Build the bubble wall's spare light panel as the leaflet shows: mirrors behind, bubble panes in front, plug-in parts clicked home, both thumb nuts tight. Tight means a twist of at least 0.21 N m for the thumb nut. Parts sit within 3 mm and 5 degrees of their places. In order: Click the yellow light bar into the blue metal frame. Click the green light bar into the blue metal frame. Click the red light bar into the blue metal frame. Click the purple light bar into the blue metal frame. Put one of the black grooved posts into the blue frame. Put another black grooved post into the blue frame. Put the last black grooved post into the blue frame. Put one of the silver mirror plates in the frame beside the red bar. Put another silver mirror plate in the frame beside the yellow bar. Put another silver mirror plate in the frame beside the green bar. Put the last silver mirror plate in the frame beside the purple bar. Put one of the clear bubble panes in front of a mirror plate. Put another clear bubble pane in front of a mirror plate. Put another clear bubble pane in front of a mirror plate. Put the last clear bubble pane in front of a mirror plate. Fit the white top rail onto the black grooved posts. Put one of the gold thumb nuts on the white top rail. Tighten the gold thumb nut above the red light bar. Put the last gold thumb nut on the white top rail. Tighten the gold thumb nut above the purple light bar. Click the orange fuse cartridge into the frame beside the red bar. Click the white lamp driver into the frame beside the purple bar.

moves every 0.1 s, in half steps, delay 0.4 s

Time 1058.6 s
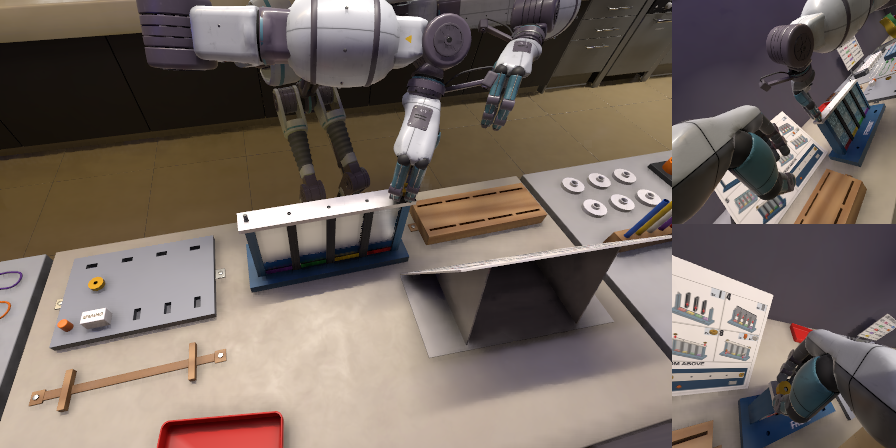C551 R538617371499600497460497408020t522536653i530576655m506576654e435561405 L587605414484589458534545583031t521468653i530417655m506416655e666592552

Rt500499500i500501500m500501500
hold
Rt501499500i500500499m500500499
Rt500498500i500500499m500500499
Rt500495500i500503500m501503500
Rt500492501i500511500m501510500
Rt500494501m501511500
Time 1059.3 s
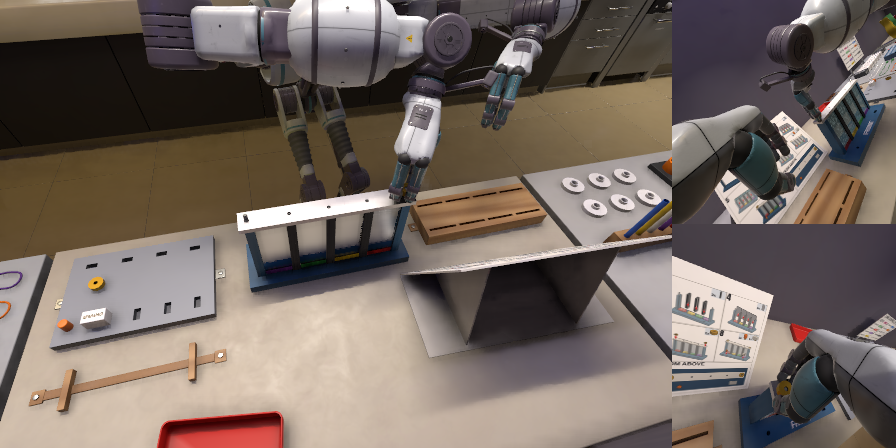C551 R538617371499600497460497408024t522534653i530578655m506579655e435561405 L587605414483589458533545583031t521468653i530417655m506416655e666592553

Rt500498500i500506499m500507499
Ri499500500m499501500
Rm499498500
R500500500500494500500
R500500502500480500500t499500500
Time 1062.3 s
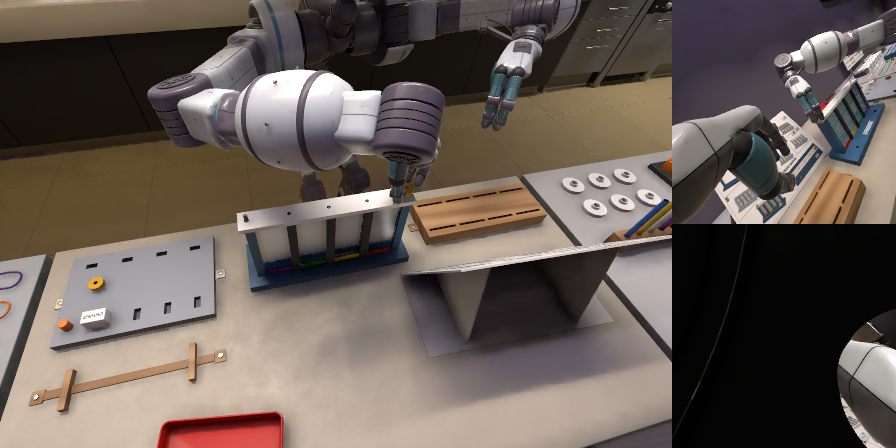C551 R537617372502600502551497586037t521529653i529586655m506587654e433592396 L587605414483589458533545583031t521468653i530417655m506416655e666593552

Rt500503500i501494500m500495500
Rt500504500i501494500m500495500
Rt500499500i500500499m500495500
Rt500503500i499496499m500499500
R500500500500506500500t501509498i499492498m500498499
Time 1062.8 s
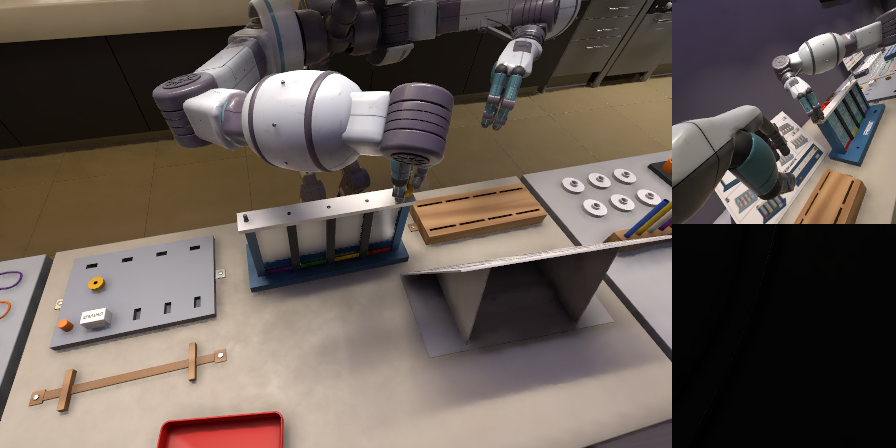C551 R537617372502600502548497588024t522533653i530578655m506578654e434592396 L587605414483589458533545583031t521468653i530417655m506416655e666593552

R500500500500516500500t501513497i500491497m501498498
R500500500500530500500i500492497
R500500500500544500500t501513497i500491497m500496498
R500500502500558498500t502514497i499489498m500494499
R502500502500568498500t502515496i499488497m500494498e426496519
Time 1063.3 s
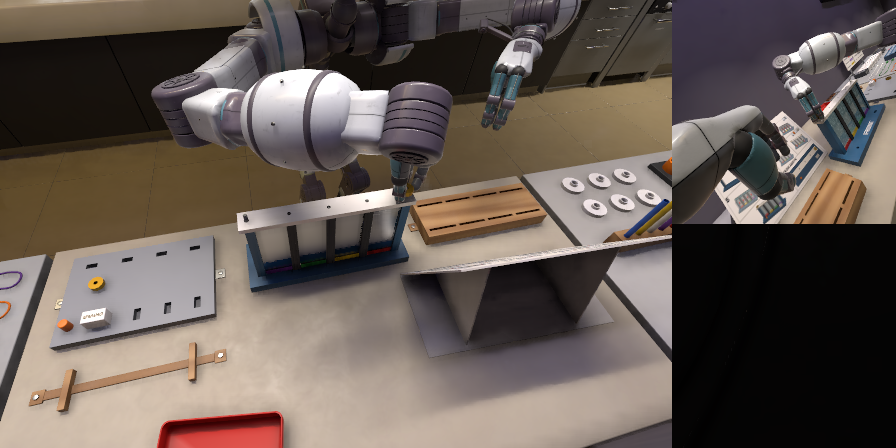C551 R537617372501600502553497585021t521534653i530575655m506577654e432592396 L587605414483589458533545583031t521468653i530417655m506416655e666593552

R502500502500572498500t502517496i499488496e428496521
R502502502500572498500
R502502502500572498500
R502500502498572496500
R502500500498572496500e454472525
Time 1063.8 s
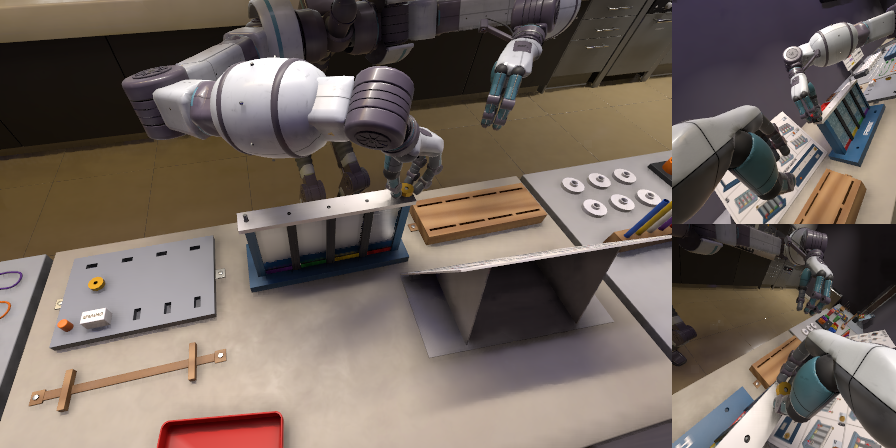C551 R537617372501600501586498551020t521535653i530575655m506576654e420590399 L587605414483589458533545583031t521468653i530417655m506416655e666592552

R502502500500572498500e468470522
R504502500500572498500e480460520
R504500500498572500500e492456518
R502500500498574500500e504456512
R502502500498574500500e518456508
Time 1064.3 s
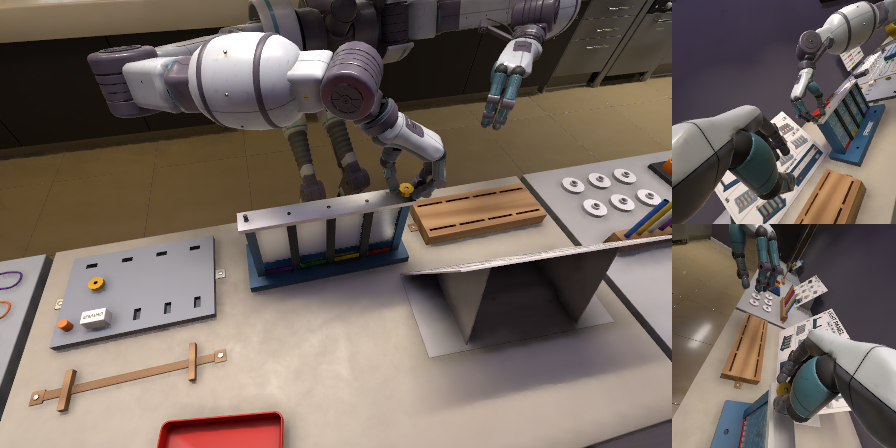C551 R538617373502600500599498485020t521535653i530574655m506576654e405584406 L587605414483589458533545583031t521468653i530417655m506416655e666592553

R502500500498572500500e530454504
R500500500498572500500e544456499
R500500500498574502500t503516496i500490497m501492497e554454497
R500500500498574502500e566454495
R500500500500572502500e574456495
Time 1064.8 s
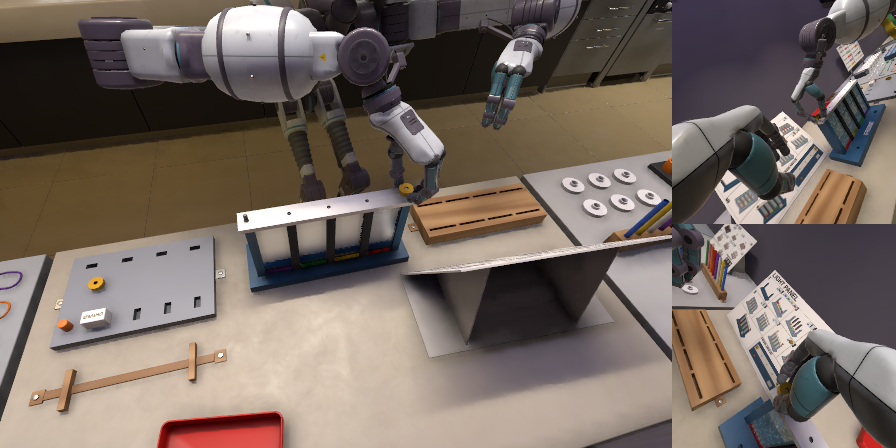C551 R539617372502600499562497422019t521536653i530574654m506578655e406570410 L587605414483589458533545583031t521468653i530417655m506416655e666593552

R502500500500572504500e580456495
R500500500498568504500e580464497
R500500502498560504500e570474499
R500498504500546504500e556486495
R500500504500532502500e538512485
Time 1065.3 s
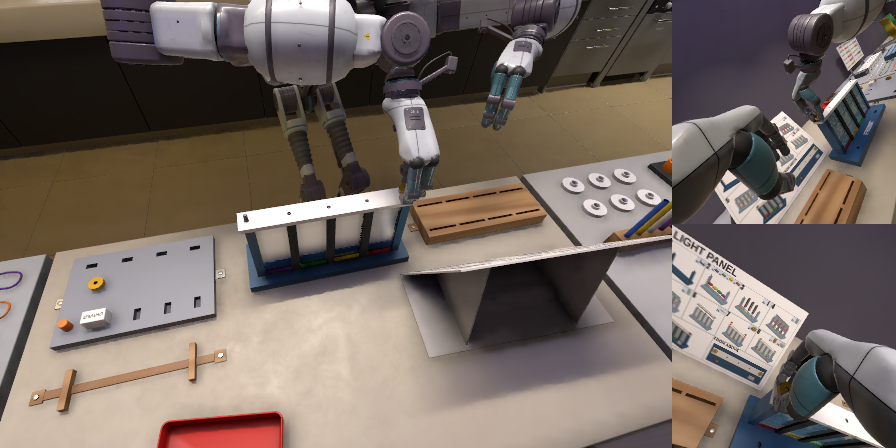C551 R539617372502600498506498400019t522537653i531574655m506578655e418561409 L587605414483589458534545583031t521468653i530417655m506416655e666592553

R500500502500520502500e524528482
Re514526486
R500500504502504502500
Rt500514496m500491497
hold
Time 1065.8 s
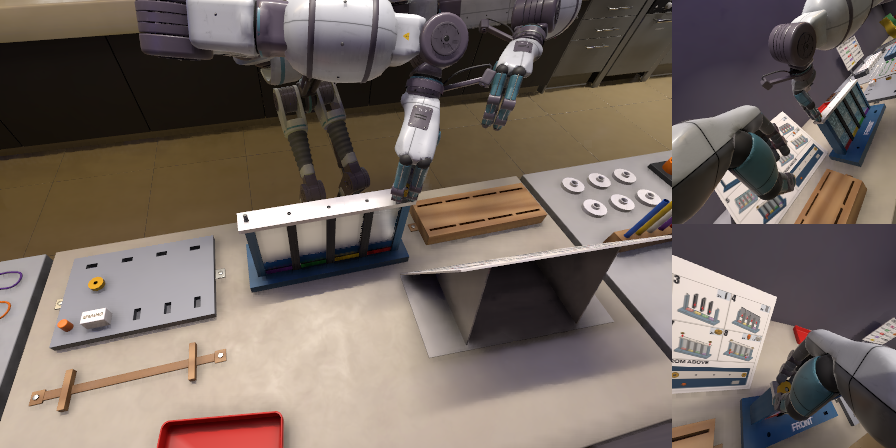C551 R538617371500600497462497408018t523537653i531574655m506578655e434559406 L587605414483589458534545583031t521468653i530417655m506416655e666592553

hold
Rt500510497i499492497m500493497
Rt500503499i500498499m500498499
Rt500499500i500501500m500501500
hold
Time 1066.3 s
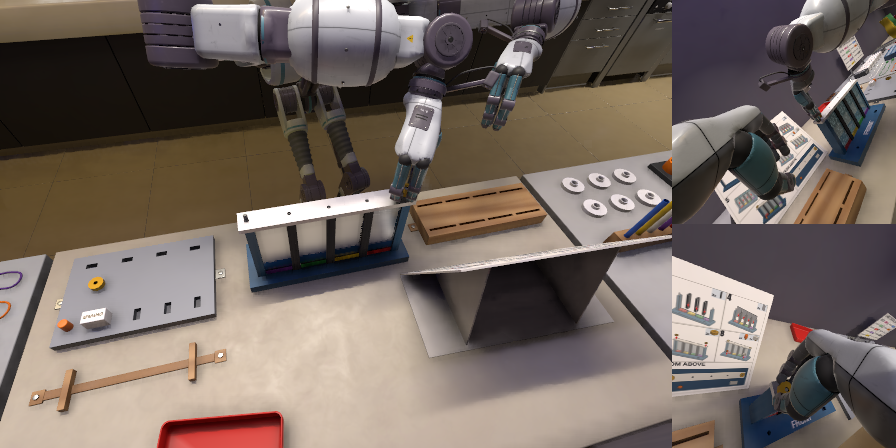C551 R539617371499600497460497408018t523537653i531574655m506578655e435560405 L587605414483589458533545583031t521468653i530417655m506416655e666592553

Rt500499500m500501500
Rt500499500i500500499
Rt500496500i500503500m501503500
Rt499493500i499509499m501507499
Rt499492500i499513499m500508499
Rt499496500i499509500m500505500
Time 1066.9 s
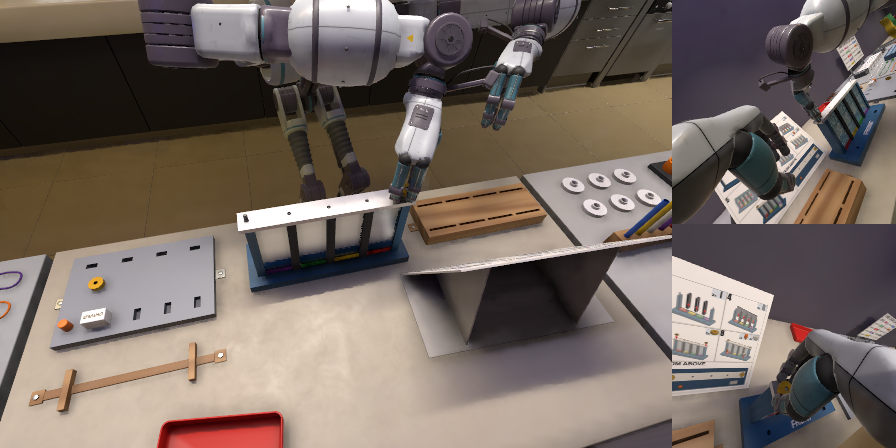C551 R539617371499600497460497408023t523536653i531577655m505581655e435560405 L587605414483589458533545583031t521468653i530417655m506416655e666592553

Ri500503500m500501500
hold
R500500500500496500500
R500500500498484500500i500499500
R500500502500468500500
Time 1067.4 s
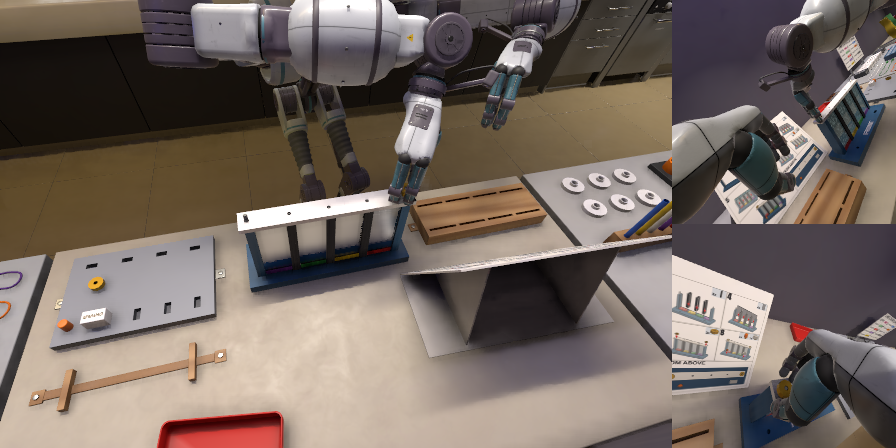C551 R538617372499600498460497408040t522528653i530589654m506589655e435560405 L587605414483589458533545583031t521468653i530417655m506416655e666592553

R500498502500446500500e442520503
R498498502500428500500e422534503
R496502502500414498500e406544507
R496502502500406498500e402550511
R494502502502408498500
R496498502502412496500e428528517
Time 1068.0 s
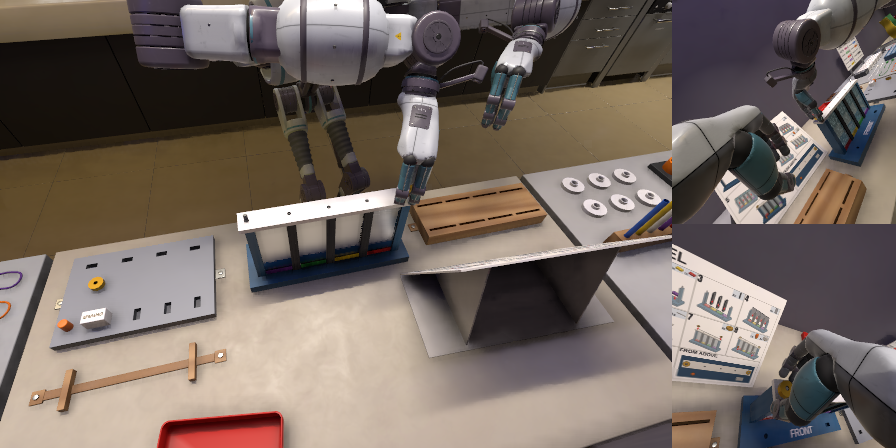C551 R539617372499600497491497400039t522528653i530588654m506588654e424564406 L587605414483589458533545583031t521468653i530417655m506416655e666592553

R498498500502416496500
R496498500502422496500
R496502498502424496500e478548496
R496502496502424498500e494550488
R496502496502424498500e510548482
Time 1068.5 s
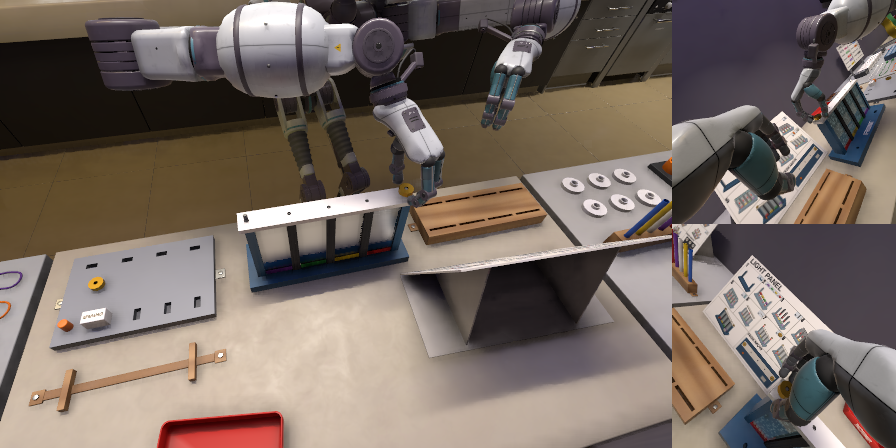C551 R538617373500600497568498426039t522528653i530588654m506588654e405573409 L587605414483589458533545583031t521468653i530417655m506416655e666592553

R498498496502424498500e524542478
R498500498502420500500e542540473
R498500498502416500500e558534469
R498502498502410502500e576530467
R498502498502408502500e592522465
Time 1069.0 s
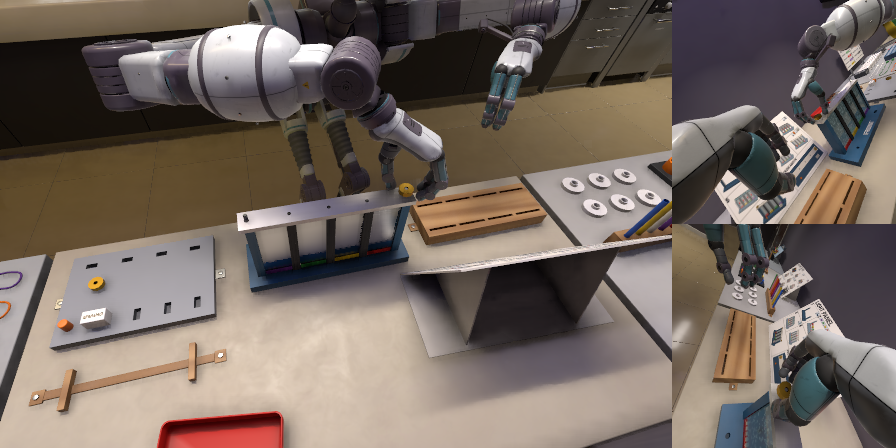C551 R537616373503600498598497483039t522528653i530588654m506588654e403582407 L587605414483589458533545583031t521468653i530417655m506416655e666592552

R502504498504416502500
R504500498502430502500t499500500
R500504500502450504500
R498500500500466504500t499502500i500499500m500498500
R498502500500480502500t500504500i500496500m500495500
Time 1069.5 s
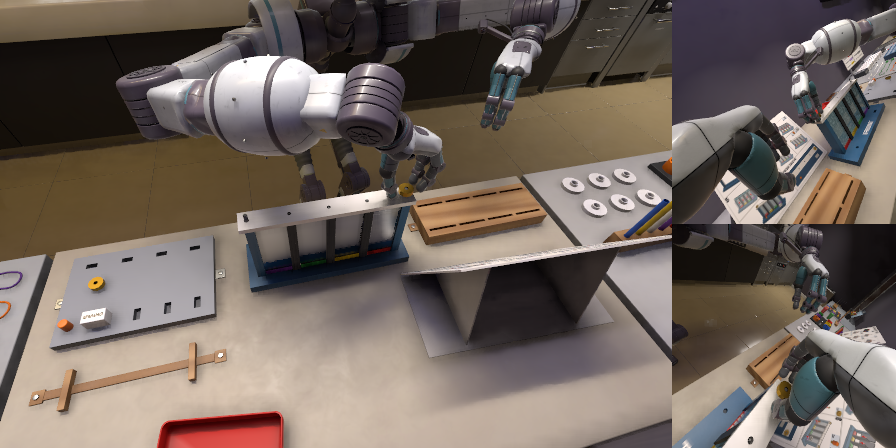C551 R536617372503600501581497559039t522528653i530588654m506588654e419591399 L587605414484589458533545583031t521468653i530417655m506416655e666592552

R500500500500492502500t500504500
Rt500504500i500496500m500495500
Rt500504500i500496500m500495500
Rt500504500i500496500m500495500
Rt500499500i500496500m500495500
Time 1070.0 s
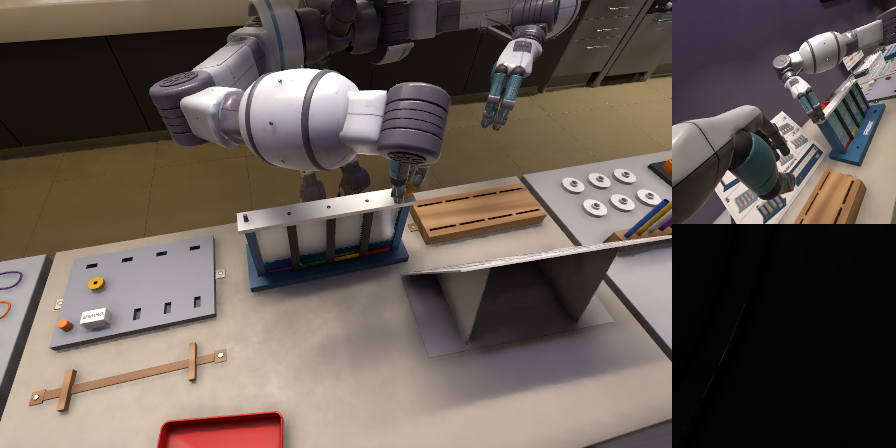C551 R537617372502600502549497587036t522530653i530586654m506586654e433591396 L587605414483589458533545583031t521468653i530417655m506416655e666592553

Ri500496500m500495500
Ri500496500m499500500
R500502500500502500500i500496500
R498502500500512500500i500496500
R498502500500524500500t500504499i500499499m501498499
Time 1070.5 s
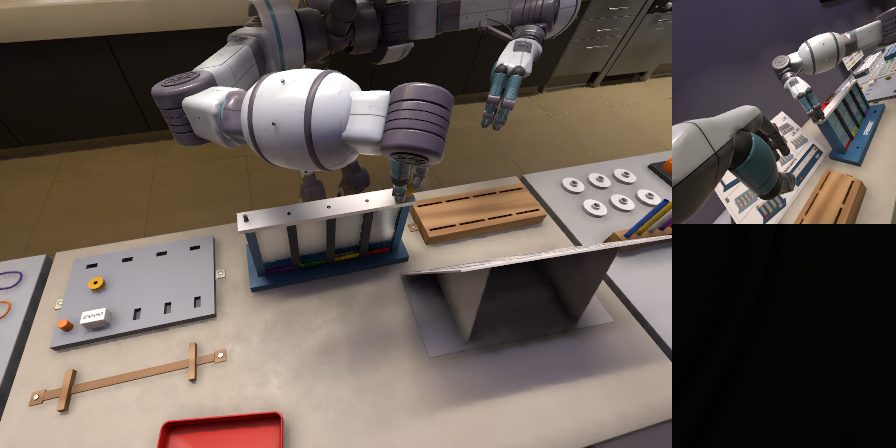C551 R536617372501600502548497588025t522533653i530579654m506578655e434591396 L587605414483589458534545583031t521468653i530417655m506416655e666592553

R500500500500540500500t500509499i500497499m501496499e458506507
R500500500500552498500t501513497i499494497m501495498
R500500502500564498500t502516496i499491497m500494498
R500498502500570498500
R502498502500572498500
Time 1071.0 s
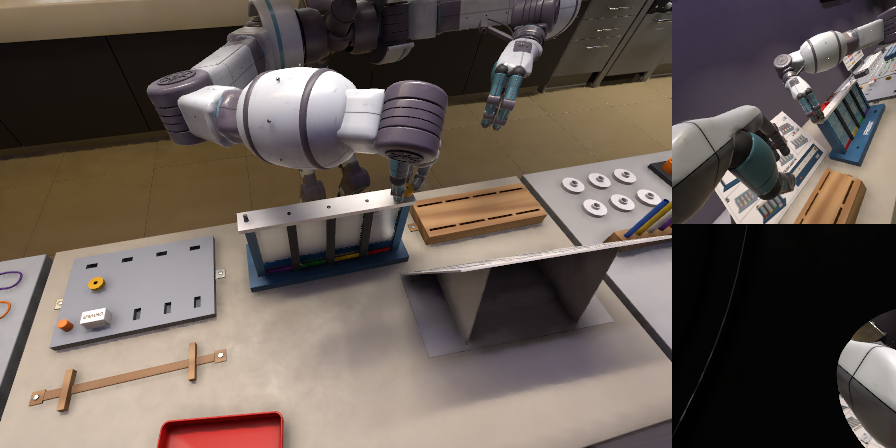C551 R536617372501600502556498583024t522533653i530576655m505578655e431591397 L587605414483589458533545583031t521468653i530417655m506416655e666592553

R502498502500574496500e432484527
R502498502500574496500e440480527
R502498502500572498500e450470527
R502498502498572498500e460464525
R502498502498572498500e472462524
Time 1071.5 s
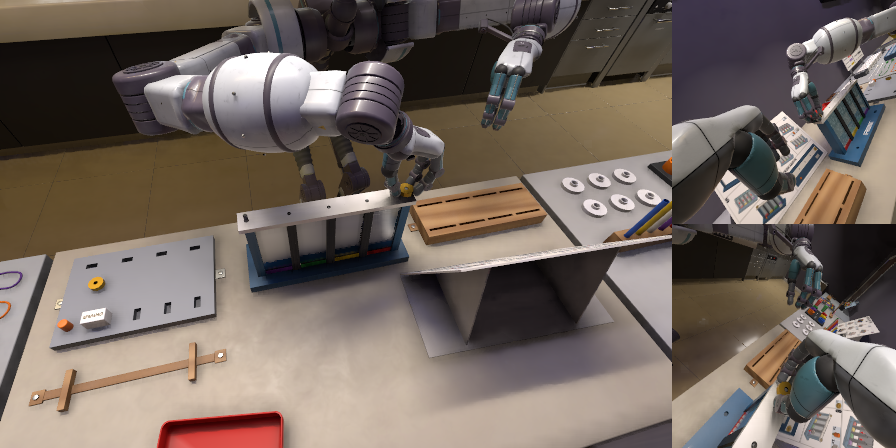C551 R537617373501600501593498538020t521535653i530576654m506577654e414588401 L587605414483589458533545583031t521468653i530417655m506416655e666592553

R502498502498572498500e484458520
R502498502498574498500e498458514
R502498502498574498500e512454510
R502498502498572500500e526452506
R502496502498572500500e540452503
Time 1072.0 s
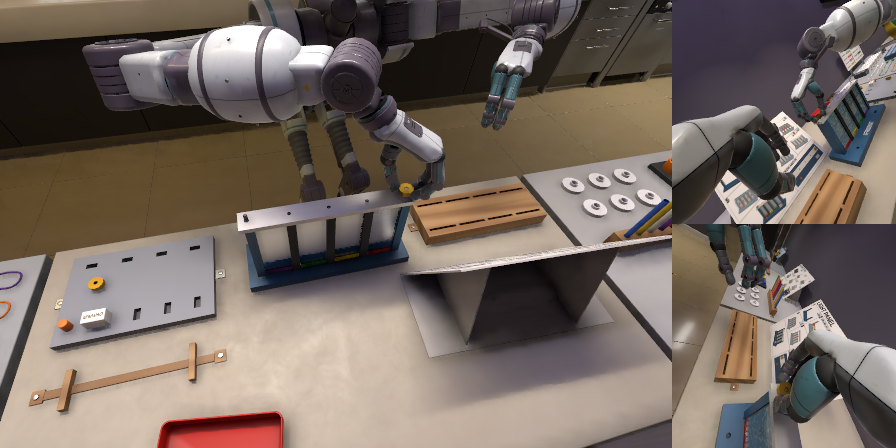C551 R538617373502600500596498471020t521536653i530576654m506577654e403580408 L587605414483589458533545583031t521468653i530417655m506416655e666592553

R502496502498574502500e550452499
R502498502500574502500e564452497
R502498500500574502500e572452495
R502498500498572502500e578456495
R502500500498570502500e580462495
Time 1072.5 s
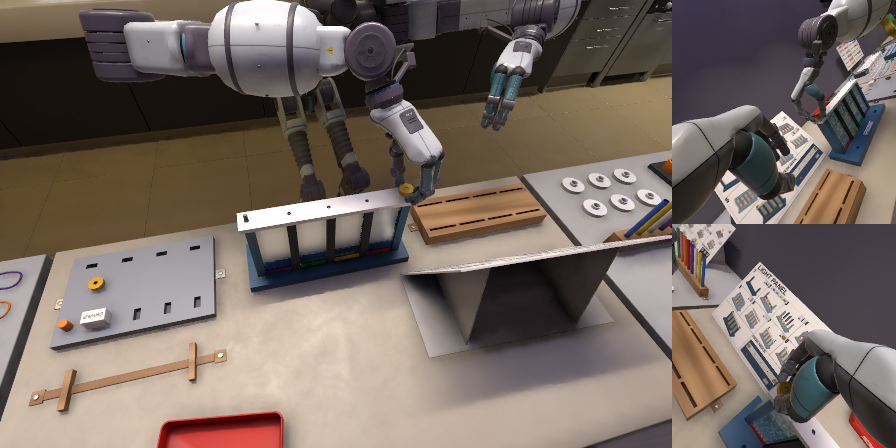C551 R538617372502600498556497417020t521536652i530576654m505578655e407568410 L587605414483589458533545583031t521468653i530417655m506416655e666592552

R502500500500562502500e574470497
R502500500500552504500e564480497
R500500502500538504500e546504491
R500500502500524502500e528528480
R502500502500514502500e516530482
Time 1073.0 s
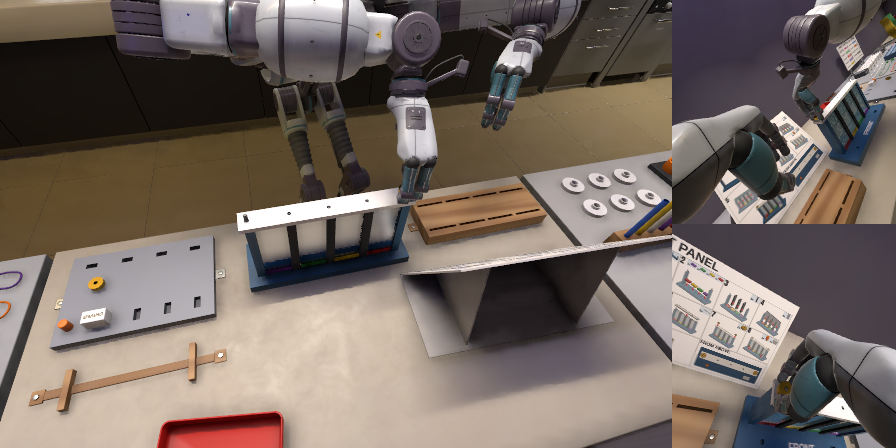C551 R538617371501600497486497401020t521536652i530576654m505578655e428556409 L587605414483589458534545583031t521468653i530417655m506416655e666592553

Ri500490497m501492497e512520488
hold
hold
hold
hold
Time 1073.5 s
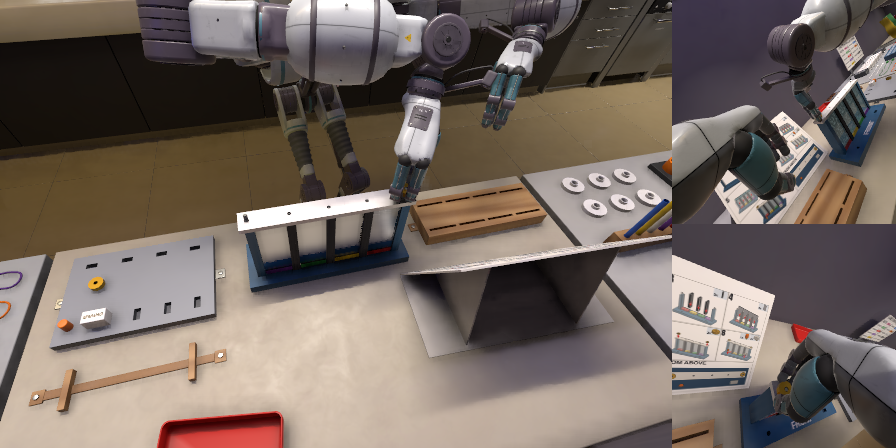C551 R538617371500600497461497408020t521536653i530576654m505577655e434559406 L587605414483589458534545583031t521468653i530417655m506416655e666592553

Rt501508498i500494498m500495498
Rt500502500i500499500m500499500
Rt500499500i500501500m500501500
hold
Rt500499500i500501500m500501500
Rt500499500
Rt500496500i500503500m500503500
Rt500493500i499509500m500509499
R500500500i499510500m501510499
Rt500497500i500506500m500506499
Ri500501500m500501500
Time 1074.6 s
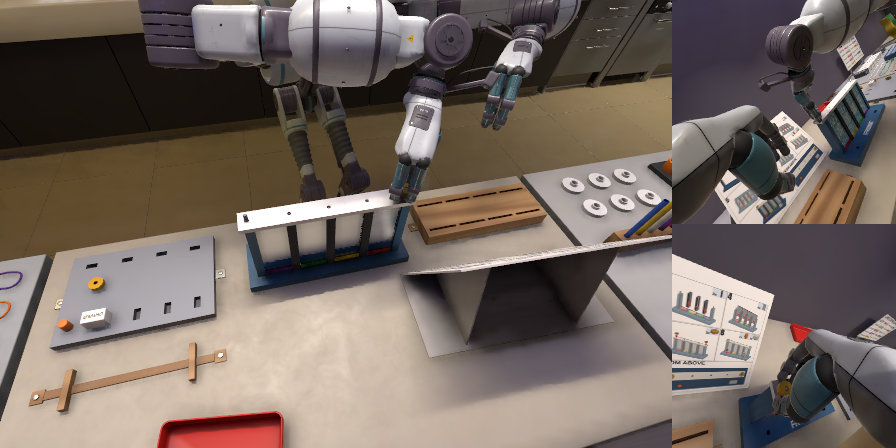C551 R538617371499600497460497408024t521535653i531579655m506580655e435561405 L587605414483589458533545583031t521468653i530417655m506416655e666592553

Rm500498500
R500500500500496500500
R500500502500484500500
R500498502500466500500
R500498502500444498500e438520503
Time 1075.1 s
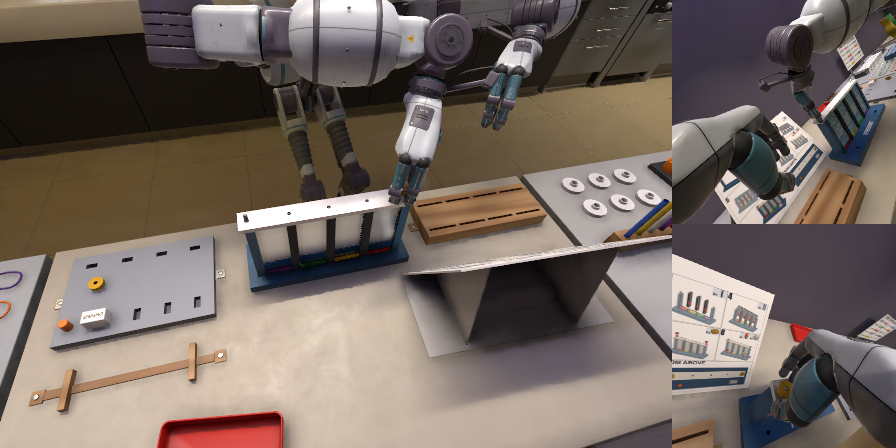C551 R538617371499600497461497408040t521528653i530588655m506589654e435561405 L587605414483589458533545583031t521468653i530417655m506416655e666592553

R498500504500426498500e418534505
R496500504500412498500e406544507
R496500504500406498500e406552509
R496500500500408498500e416546513
R496502500502412498500e430528519
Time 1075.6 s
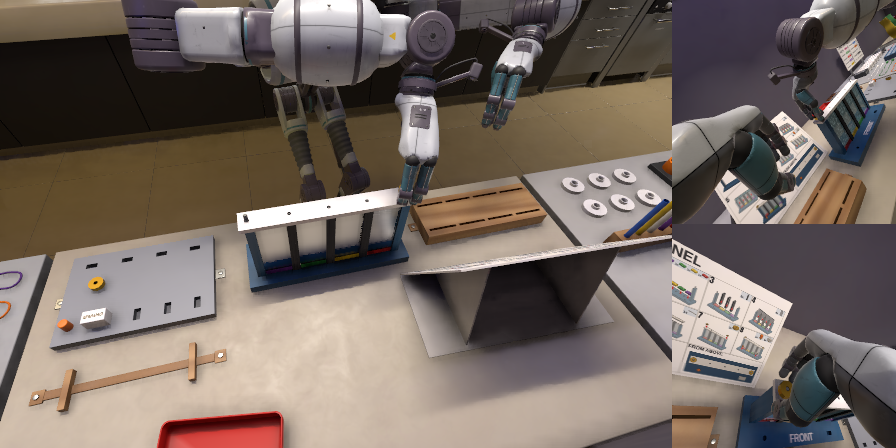C551 R539617372499600497492497400039t521528653i530588655m506588654e428562406 L587605414483589458533545583031t521468653i530417655m506416655e666592553

R496498500502418496500
R496498500502422496500
R496498496502424496500
R496502496502424498500e498548486
R498502496502424498500e512554478
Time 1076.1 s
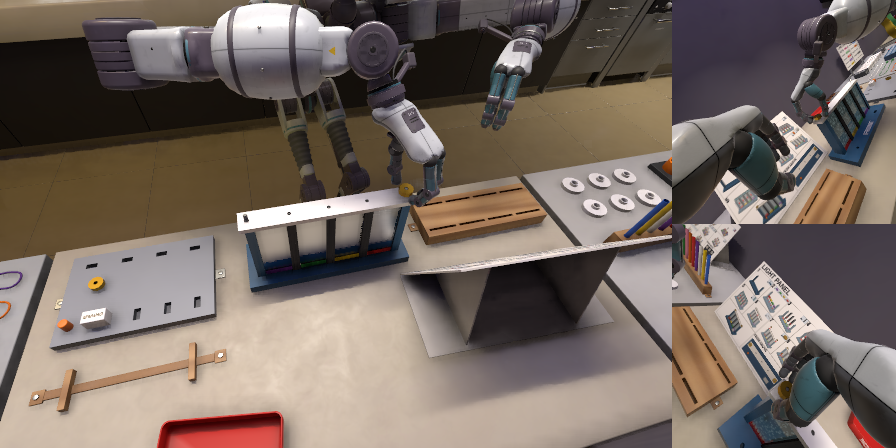C551 R538617373500600497569498428039t521528653i530588655m506588654e407572409 L587605414483589458533545583031t521468653i530417655m506416655e666592553

R498502496504424498500e528548474
R498500498504420500500e544538473
R498502500502416500500e560536469
R500502498502410500500e578528467
R500500498502408502500e592518467
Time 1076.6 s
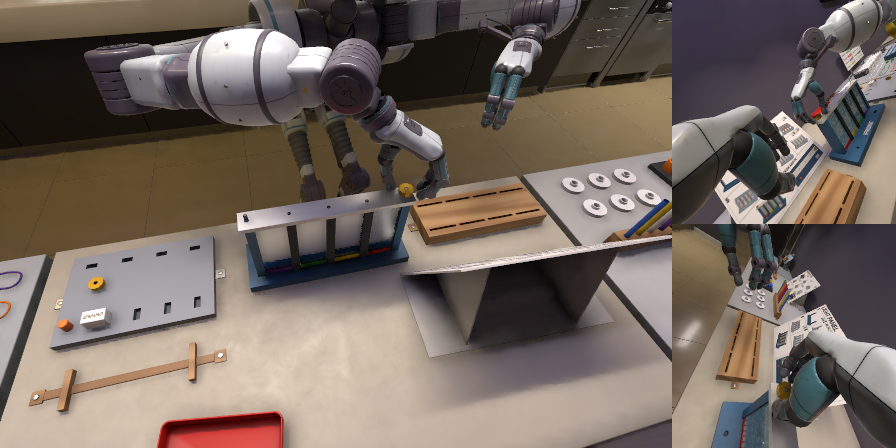C551 R537616372503600499600497498039t521528653i530588655m506588654e405585405 L587605414483589458534545583031t521468653i530417655m506416655e666592553

R500500498502416502500e592512473
R500500500502432502500e578504481
R498502500502452504500e562502487
R500500498500468504500t500501500i500498500m500498500
R500500498500482502500t500503500i500495500m500496500
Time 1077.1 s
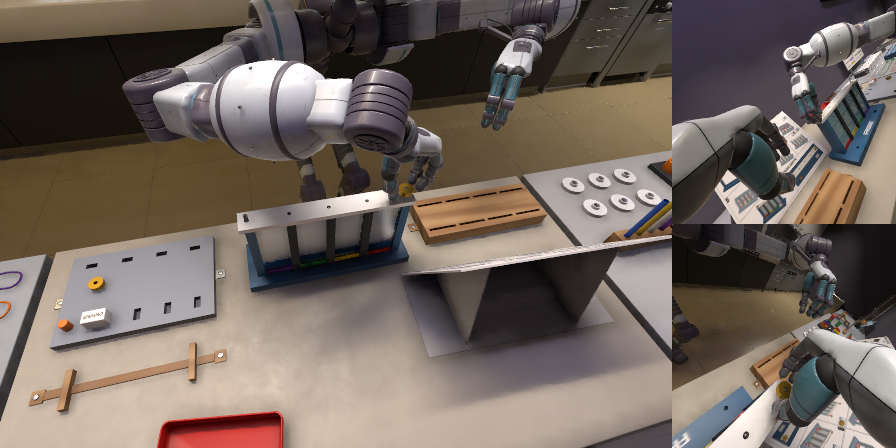C551 R537616372504600501570497571039t521528653i530588655m506588654e424592398 L587605414484589458533545583031t521468653i530417655m506416655e666592552

R500500500500492502500m500496500
Rt500503500i500495500m500496500
Rt500503500i500495500m500496500
Ri500495500m500496500
Rt500503500i500495500m500496500
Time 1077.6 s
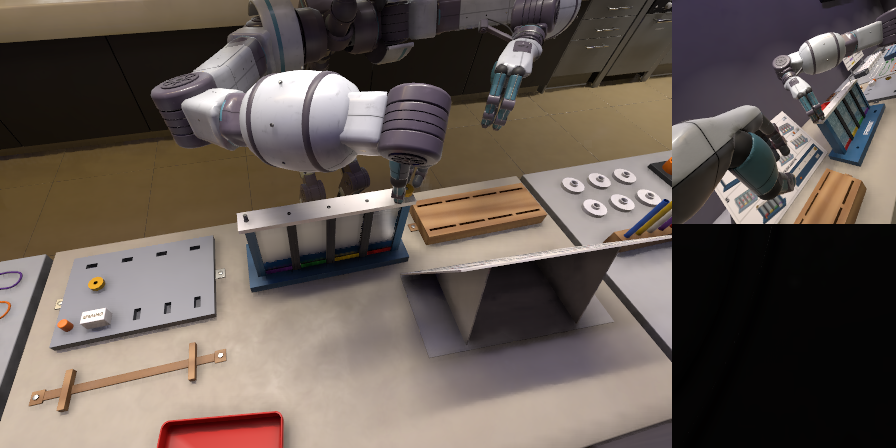C551 R536617372502600502548497588033t521530653i530583655m506584654e434592396 L587605414483589458534545583031t521468653i530417655m506416655e666592553

Rt500503500i500495500m500496500
Rt500504500i500499500m500496500
R500500500500504500500t500501500i500498499m499500500
R500502500500514500500t500507498i500494498m500499499
R500502500500526500500t501511497i500491497m500497498
R500500502500540500500
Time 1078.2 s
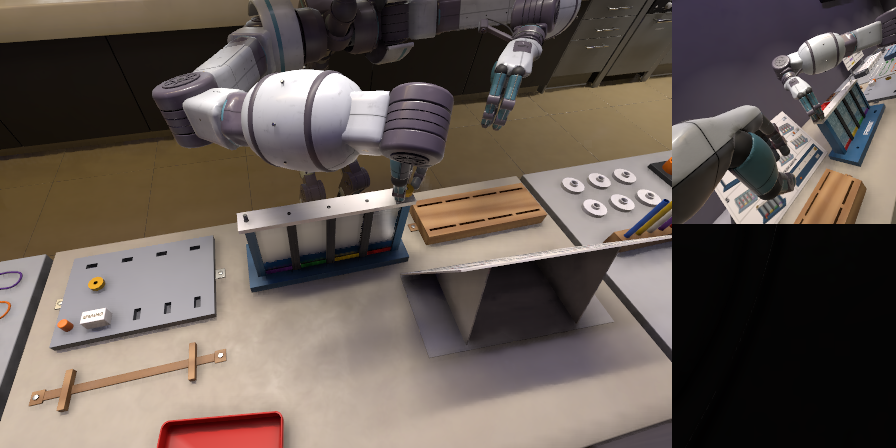C551 R536616372502600502548497588024t522534653i530577655m506578654e434592396 L587605414483589458533545583031t521468653i530417655m506416655e666592553

R500500502500554498500t502512498
R500498502500564498500t502513497i499492498e430498517
R502498502500570498500t502514497i499491498m500496499
R502498502500572498500t502515496i499490497
R502498504500572498500
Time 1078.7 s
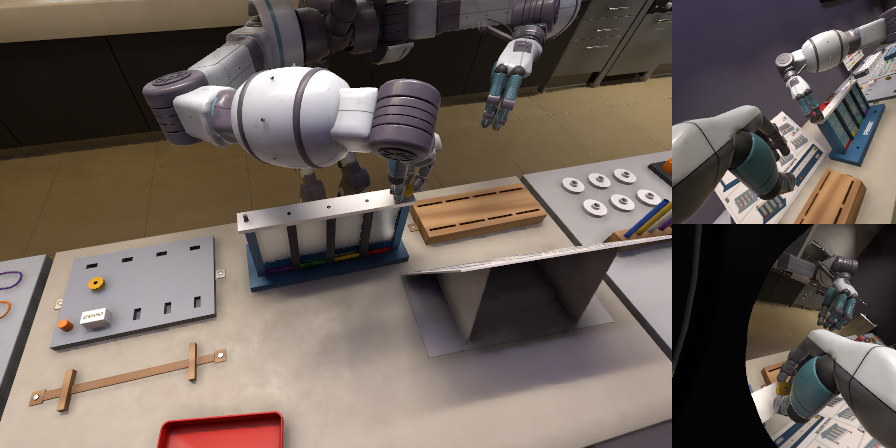C551 R537617372501600502568498573021t521535653i530575654m506577654e424591398 L587605414483589458533545583031t521468653i530417655m506416655e666592553

R502500502500572498500e442476527
R502500502498572496500e452474525
R502500502498572498500e460468525
R502500500498574498500e476460522
R502500500498574498500t502513497m501494498e486458520
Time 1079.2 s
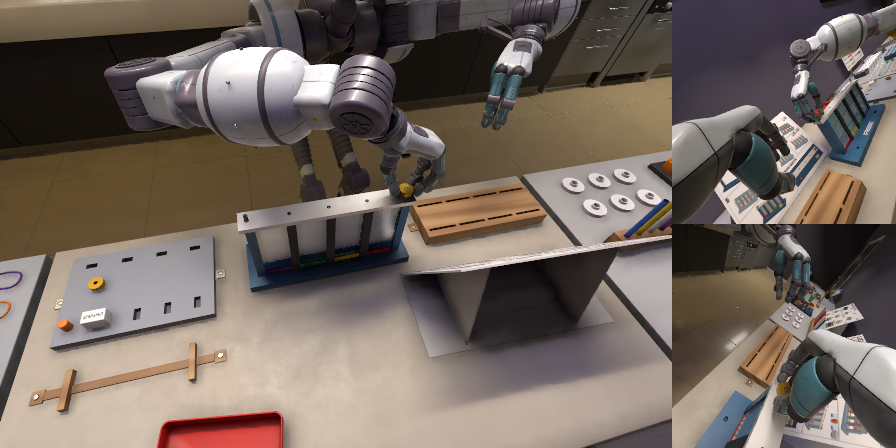C551 R537617373501600501597498523020t521536653i530575654m505578654e410587403 L587605414483589458533545583031t521468653i530417655m506416655e666592552

R502498500498572498500e500456514
R502500498498572500500e514456508
R502500498498572502500e528452504
R502498500498574502500e542454501
R502498500498574502500e552454499
